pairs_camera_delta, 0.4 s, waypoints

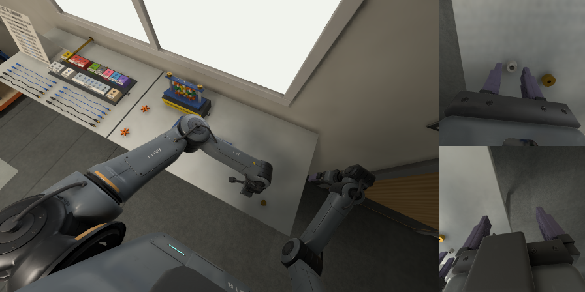R 510 187 730, 0 36 93, 89 43 -17, 94. L 142 225 782, 0 36 93, 45 -83 32, 39. Base. Head 28 69. Camera 850, 0 -36 -93

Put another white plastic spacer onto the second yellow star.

R: position x=+0 y=+0 z=+0 | L: position x=-1 y=+7 z=+21 rotation rx=+0.0 ry=+0.0 rz=-0.3 grip=-12 | base forward=+0 left=+0 turn_left=+0.0
